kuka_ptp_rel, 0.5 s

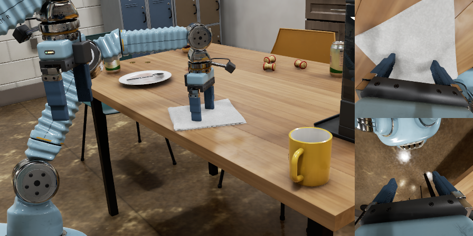R joints -60 18 -5 64 -11 114 51, 312 13 207, 0 0 -100, 0 100 0, 94. L joints 37 16 19 68 -24 89 147, 466 501 14, 0 0 -100, -22 -98 0, 94. Torso joints 238. Camera 680 -667 439, -23 91 -35, 97 21 -8

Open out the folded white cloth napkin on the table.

L: PTP_REL {A1 -0.78, A2 0.56, A3 3.10, A4 0.90, A5 -1.44, A6 0.20, A7 -23.43}
L: GRIP(94.0)
